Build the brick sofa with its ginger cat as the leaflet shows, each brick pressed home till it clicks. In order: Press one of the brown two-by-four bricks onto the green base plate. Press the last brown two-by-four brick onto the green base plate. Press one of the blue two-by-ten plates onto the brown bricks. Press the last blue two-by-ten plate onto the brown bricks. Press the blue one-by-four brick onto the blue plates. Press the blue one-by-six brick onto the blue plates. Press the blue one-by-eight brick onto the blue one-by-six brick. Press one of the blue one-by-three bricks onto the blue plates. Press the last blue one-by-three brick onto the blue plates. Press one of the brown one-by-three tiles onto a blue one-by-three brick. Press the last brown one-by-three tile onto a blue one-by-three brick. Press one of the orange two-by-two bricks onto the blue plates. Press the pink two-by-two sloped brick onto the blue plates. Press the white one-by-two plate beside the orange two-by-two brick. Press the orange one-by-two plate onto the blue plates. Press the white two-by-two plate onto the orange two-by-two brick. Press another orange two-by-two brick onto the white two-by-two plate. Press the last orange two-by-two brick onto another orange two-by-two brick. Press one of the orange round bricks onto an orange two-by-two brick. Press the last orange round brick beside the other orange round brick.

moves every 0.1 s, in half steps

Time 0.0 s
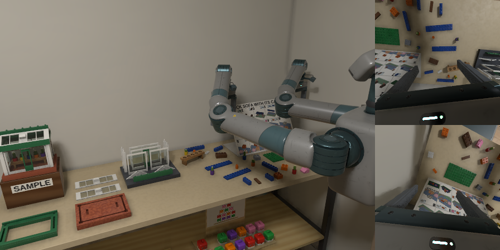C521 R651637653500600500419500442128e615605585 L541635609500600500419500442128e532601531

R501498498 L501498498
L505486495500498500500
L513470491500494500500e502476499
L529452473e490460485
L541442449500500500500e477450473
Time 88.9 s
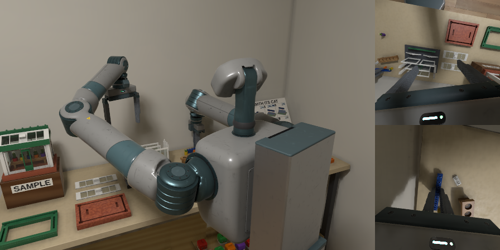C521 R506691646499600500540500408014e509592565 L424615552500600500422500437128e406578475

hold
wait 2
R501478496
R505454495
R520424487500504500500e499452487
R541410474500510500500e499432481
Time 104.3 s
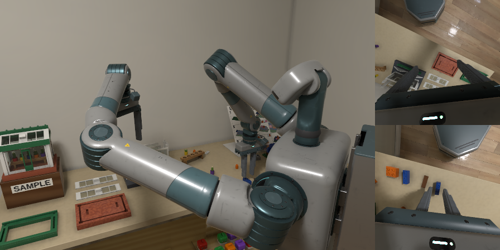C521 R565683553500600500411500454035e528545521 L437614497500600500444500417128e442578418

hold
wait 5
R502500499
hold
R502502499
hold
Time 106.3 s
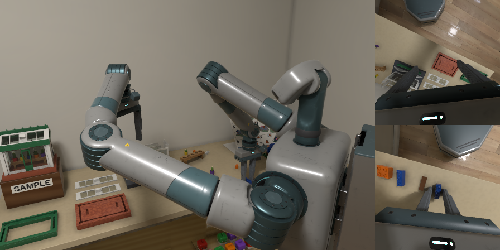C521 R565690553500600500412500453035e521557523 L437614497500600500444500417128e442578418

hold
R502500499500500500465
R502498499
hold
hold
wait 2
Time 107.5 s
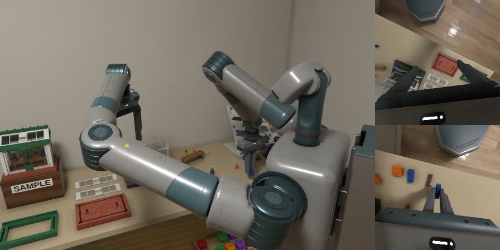C521 R569678558500600500410500456014e527547522 L437614497500600500444500417128e442578418

R575444580500512500500
R582458592500512500500
R581464596500510500500e555500572
R580468600501506498500e553506569
R577472601502504499500
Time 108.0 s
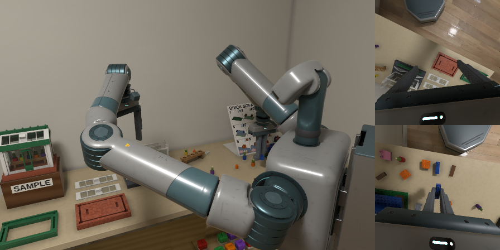C521 R586669579500600499407499462014e540543536 L437614497500600500444500417128e442578418

R577478603
R577482603
R577486603e554530574
R575490602e558532573
R572492597e559536569
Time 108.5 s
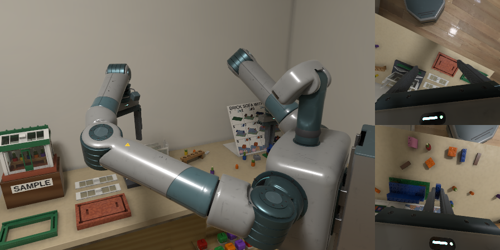C521 R603666603500600499407499463014e554548553 L437614497500600500444500417128e442578418

R566498589e555538561
R551506571
R536514548
R518516524
R508514509
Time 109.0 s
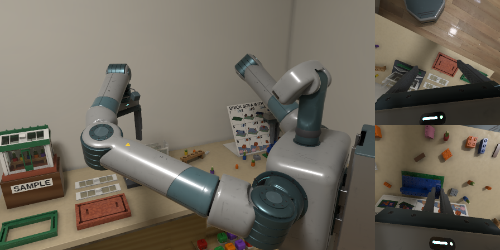C521 R613669616500600500407500463014e563555564 L437614497500600500444500417128e441578418

R500508500
hold
R501500496
hold
hold
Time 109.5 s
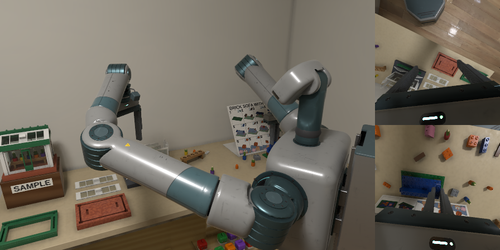C521 R613670616500600500407500463014e564556564 L437614497500600500444500417128e442578418

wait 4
R499496498
hold
R499496496
hold
hold
hold
R497498495500498500500
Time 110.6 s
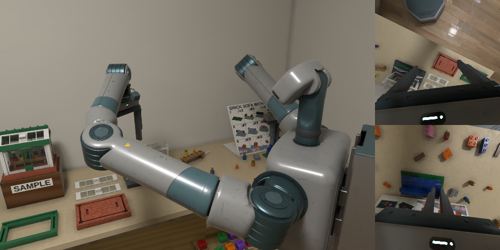C521 R612670616500600500407500463014e563556564 L437614497500600500444500417128e442578418

R496504493
R496522493500498500500
R498538493
R501546496
R501542498e506524516
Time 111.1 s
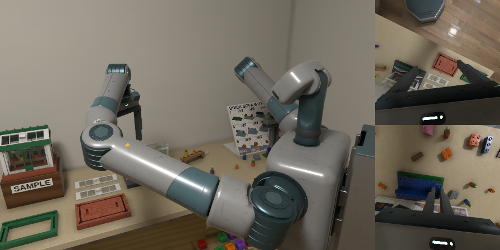C521 R612675615500600500408500462014e563559566 L437614497500600500444500417128e442578418

R501532498
R501520496
R500510500
R498504501
R497502503
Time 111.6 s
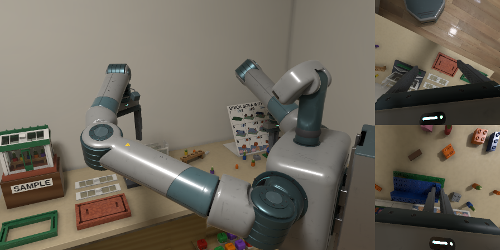C521 R612681615500600500408500462014e564561568 L437614497500600500444500417128e441578418

R500502500
hold
hold
R501498498
hold
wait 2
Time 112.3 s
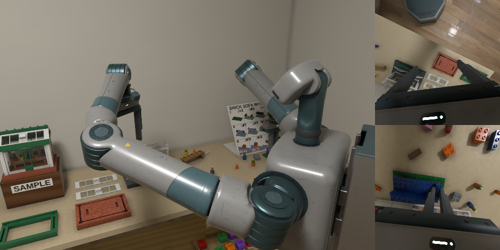C521 R612682616500600500408500462014e564562568 L437614497500600500444500417128e442578418

R503498497
hold
R505498497
R503502497
R503508497
R501512496
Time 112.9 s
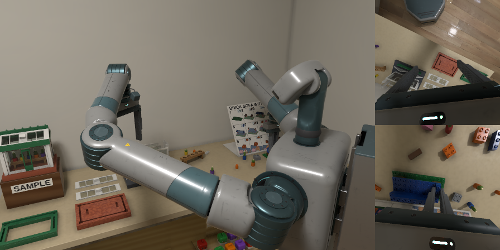C521 R612682616500600500408500462014e565562568 L437614497500600500444500417128e442578418

R501514496
R501512496
hold
R501504496
R501498496
R501496496
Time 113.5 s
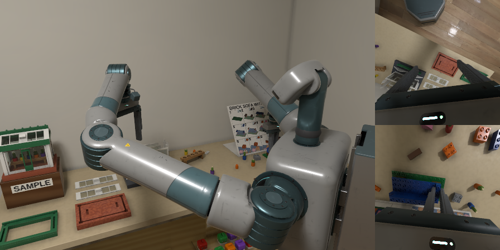C521 R612683616500600500408500462014e565563568 L437614497500600500444500417128e442578418

hold
hold
R501496496500502500514
R501496498500502500509
hold
hold
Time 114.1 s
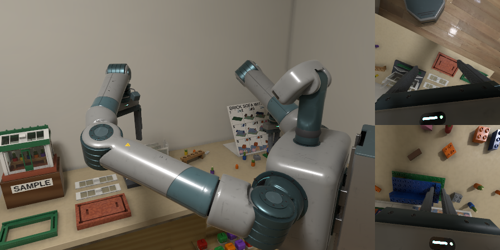C521 R612682616500600500407500462023e565563568 L437614497500600500444500417128e442578418

R501494498 L501496496
R501478496 L501480496e508480502
R501458496 L501460496e515458504
R502430492500498500500 L503446497e522442504
R505414481 L503446497e524442505
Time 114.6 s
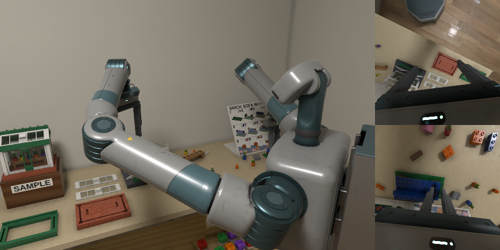C521 R612676615500600500407500462023e564559566 L437609497500600500444500417128e443572418

R515428448500494500500 L501462496e517460505
R525454413500492500500
R532476388500496500500e510440463
R535482383e514444465 L501498498
R536486381e520446466
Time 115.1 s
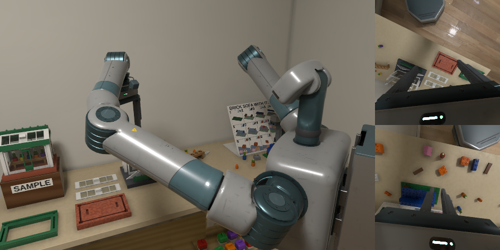C521 R617666598500600501409500459023e566544557 L437604497500600500444500417128e446566418

R536488381498496499500e526448468
R535490383498492499500e533450470
R531494390498490499500e539456474
R522512421e536476491
R512528458
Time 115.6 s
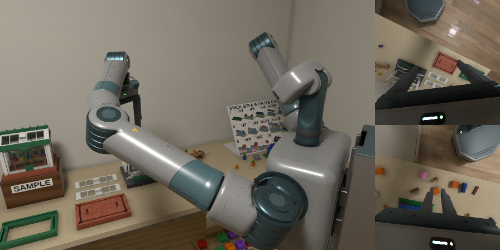C521 R624665574499600501411500455023e575532551 L437604497500600500444500417128e446567418

R506528485
R501514496
hold
hold
hold
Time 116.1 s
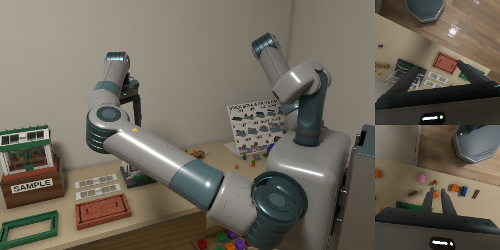C521 R625669572500600500411500455023e578534553 L437604498500600500444500417128e446567418

hold
hold
R502500499
R502500499
hold
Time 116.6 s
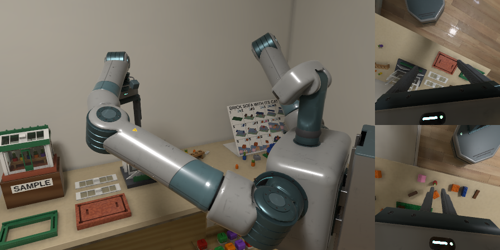C521 R625669572500600500411500455023e578534553 L437604497500600500444500417128e446567418

R501498498
hold
hold
B502503500
B509513501
B518526502
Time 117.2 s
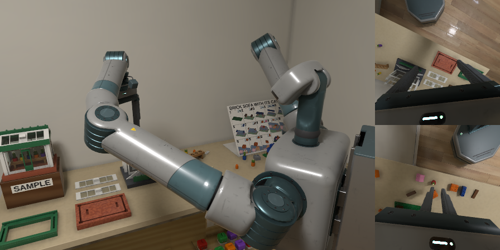C521 R622669571499600500411499455023e575534552 L434604496499600500444499417128e443567417

B526537502
B530542502
B529542502
B525536502
B518526502
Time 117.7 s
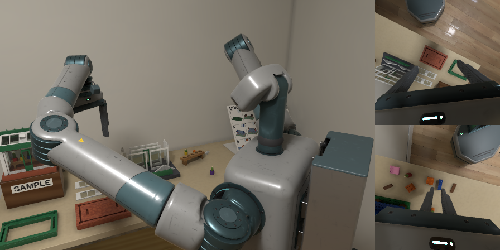C521 R595668562500600500411500454023e550534543 L407605485501600500444500417128e419567407

B509512501
hold
hold
hold
hold
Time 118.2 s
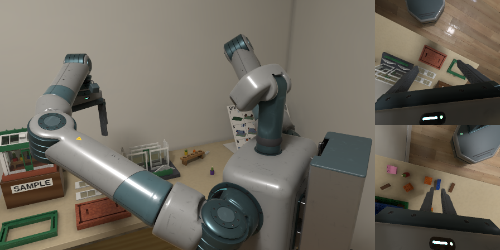C521 R595669562500600500411499454023e547534542 L407604485500600500444500417128e416566405

hold
hold
hold
hold
hold
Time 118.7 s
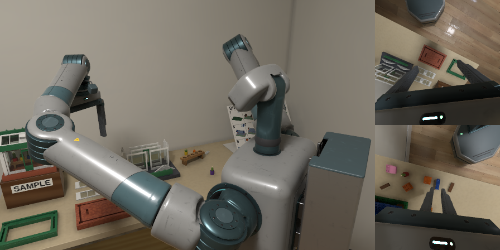C521 R594669562500600500411500454023e547534542 L407604485500600500444500417128e416567405

hold
hold
R507504496500500500505
R513514498
R507538496500500500497
